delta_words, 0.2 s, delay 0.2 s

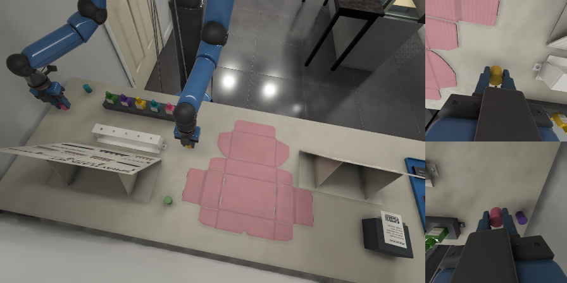R -625 747 529, 0 100 0, -100 0 -8, 28. L -58 764 362, 1 100 0, -98 1 18, 28. Base. Camera 827, 5 90 44, 100 -6 0

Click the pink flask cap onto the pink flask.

R right 87 up 35 away 3 tipaway 0 close 9 L right 1 tipaway 0 close 9 B500500500
